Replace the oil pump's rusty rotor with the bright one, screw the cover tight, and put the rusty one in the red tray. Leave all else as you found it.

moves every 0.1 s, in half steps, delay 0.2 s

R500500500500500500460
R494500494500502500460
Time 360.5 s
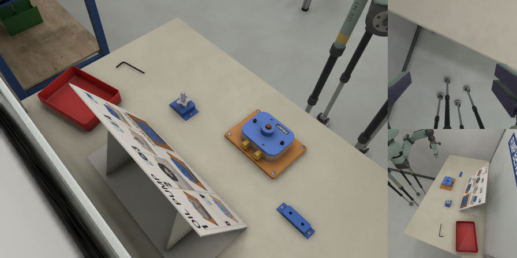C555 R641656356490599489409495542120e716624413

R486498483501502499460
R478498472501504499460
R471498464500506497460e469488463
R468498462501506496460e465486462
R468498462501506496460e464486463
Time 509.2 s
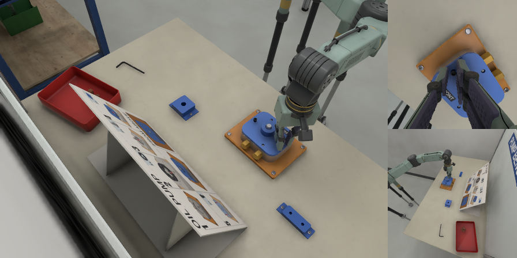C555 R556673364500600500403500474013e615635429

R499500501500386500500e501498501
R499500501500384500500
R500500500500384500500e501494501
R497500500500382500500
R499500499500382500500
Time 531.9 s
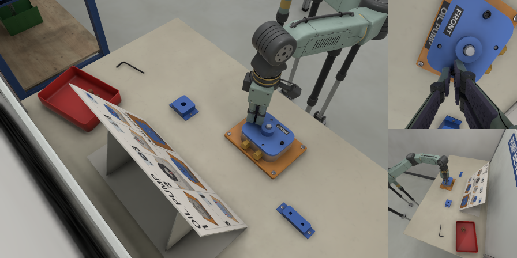C555 R540673382500600500444500417006e614631430

R501502499501612499500
R501502499500614500500e497508497
R500502500500616500500e501492501
R500502500500618500500e500480503
R500502500500608500507
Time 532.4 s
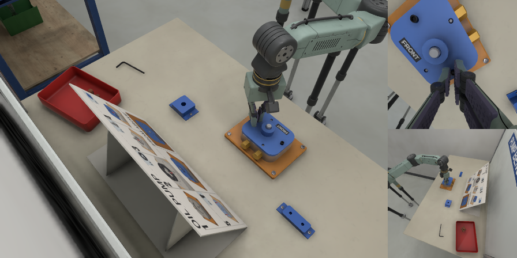C555 R540673382500600500400500510006e614632429

R500502500500566500500
hold
hold
hold
hold
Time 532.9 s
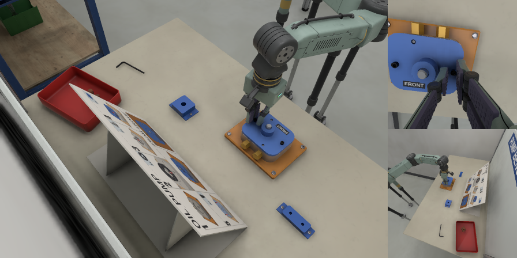C555 R540673382500600500426500567013e614631430

R500498500500452500500e499488501
R500498500500404500500
R501500501500386500500e499486501
R499500501501384501500
R499500501500386500500e504490504
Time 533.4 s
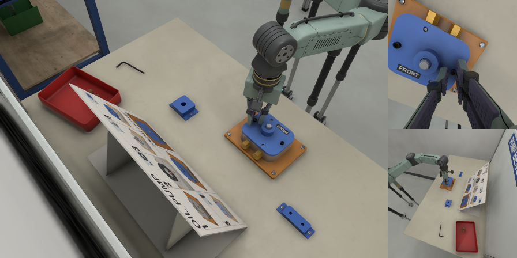C555 R540673382500600500401500515013e614629430

R499500501500382500500
R497500503500384500500e501486504
R494500503500386500500
R496500501500384500500e499484504
R497500500500384500500
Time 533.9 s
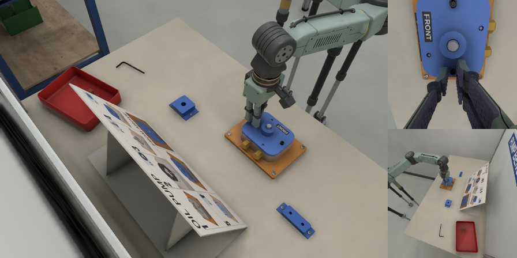C555 R539673382500600500440500420013e614626431

R500498497500384500500e499482504
R501500499500384500500
R503500500500384500500e500480506
R503500500500386500500
R501500501500386500500e501480507
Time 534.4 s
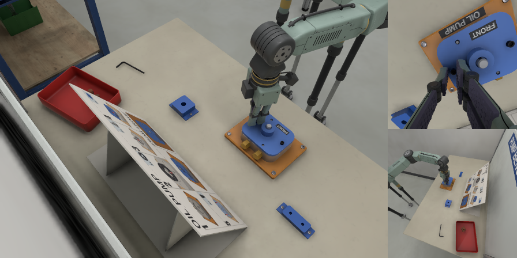C555 R539673382500600500544500410013e614622432

R501500501500382500500
R500500503500382500500e500478508
R499500501500384500500
R497498500499386501500e500500500
R499500499500384500500
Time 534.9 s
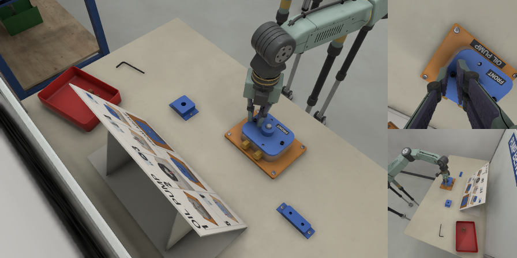C555 R540673383500600500599500487013e614617433

R501502496500386500500
R501500493500386500500e500508497
R501498496500386500500
R500500497500390500494
R501500499500430500500e500486506
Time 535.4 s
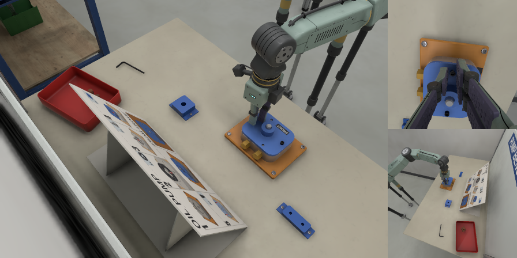C555 R540673382500600500549500587013e613618433

hold
hold
R500500500500500500500
hold
hold
R500500500500550500500
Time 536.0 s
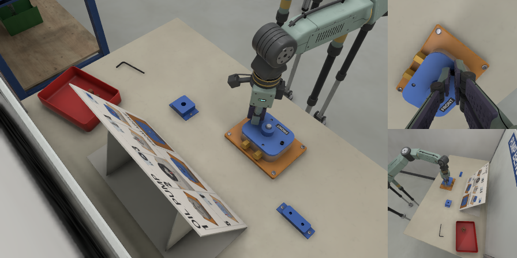C555 R540673381500600500520500598006e613616434

R499500501500598500500e503518494
R499500501500614500500
R499500501500616500500e503520494
R499500501500616500500
R499500501500616500500e501516496
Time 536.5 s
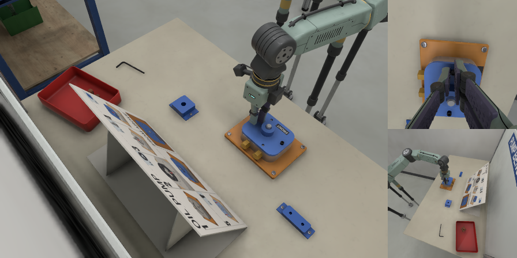C555 R539673381500600500578500563006e614619433

R500500503500618500500
R500500503500614500500e503514497
R500500503501614501500
R501500501500616500500e501514496
R501500501500616500500
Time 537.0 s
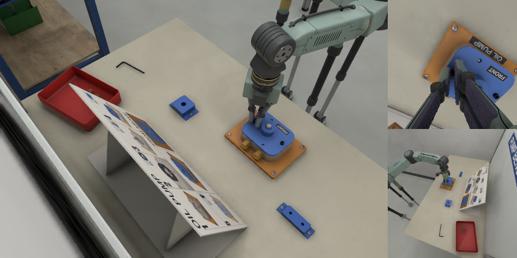C555 R539673382500600500587500450006e614625431

R501500501500616500500e500510497
R501500501500614500500
R501502501500614500500e500510497
R501502501500614500500
R503502500500616500500e500510497
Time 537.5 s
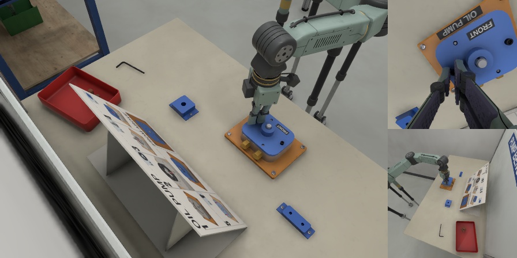C555 R540673382500600500497500400006e615628430

R503500500501616499500
R501500499501618499500e499510499
R501502499500614500500
R501502499500614500500e503508500
R501502499500614500500
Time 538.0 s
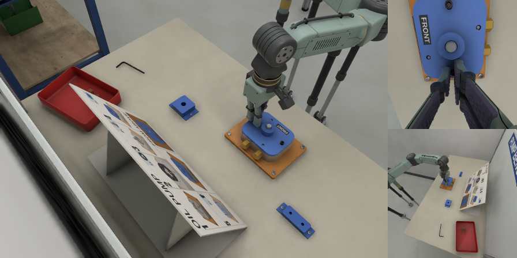C555 R540673382500600500409500458006e614632429

R501502499500616500500e499506499
R500502500500614500500
R499500499500608500507e499508499
R500500500500568500500
hold
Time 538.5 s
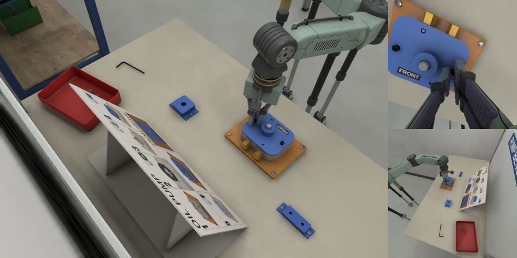C555 R540673382500600500419500559006e614634429

hold
hold
hold
R500500500500452500500e501494501
R500500500500404500500
R500500500500386500500e503492503
